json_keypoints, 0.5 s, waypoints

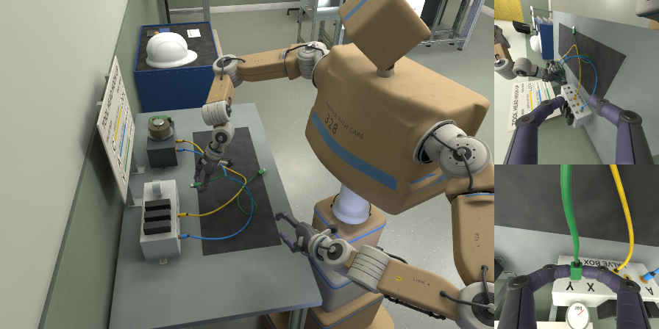R 449 -305 81, 45 -7 -89, 18 98 1, 10, tips 0 -14 129, 0 13 130. L 331 62 195, 11 -88 -45, -6 45 -89, 36, tips 0 26 146, 0 -26 146. Base. Camera 695 583 975, -34 -67 -66, -89 45 -1
{"right": {"points": [395.1, -296.0, 187.6, 446.7, -319.5, 80.7, 452.3, -289.8, 81.1], "thumb": [0.0, -14.3, 129.2], "index": [0.0, 12.5, 130.3]}, "left": {"points": [317.9, 168.0, 249.2, 329.8, 74.5, 169.8, 333.0, 49.3, 219.7], "thumb": [0.0, 26.4, 145.9], "index": [0.0, -26.2, 146.4]}, "base": [0.0, 0.0, 0.000]}

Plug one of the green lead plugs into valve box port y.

{"right": {"points": [425.2, -297.6, 156.4, 470.7, -322.6, 47.7, 476.8, -303.6, 47.7], "thumb": [0.0, 1.6, 118.1], "index": [0.0, -12.9, 111.0]}, "left": {"points": [317.6, 167.6, 249.0, 329.5, 74.2, 169.5, 332.6, 48.9, 219.6], "thumb": [0.0, 26.3, 145.9], "index": [0.0, -26.9, 146.5]}}
